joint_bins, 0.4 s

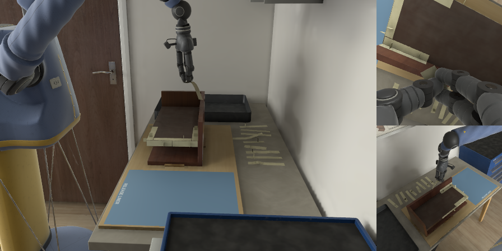R joints 134 23 -113 106 -70 32 62, 714 -24 341, 8 5 -100, -36 93 2, 0, tips 0 -6 175, 15 4 177, -15 4 178. Torso joints 610. Base. Camera 815 -1462 649, -6 94 -34, 100 7 0

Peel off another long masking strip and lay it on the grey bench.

115 134 118 101 132 112 149 0 128 128 128 128 128 129 128 129 129 128 128 128 128
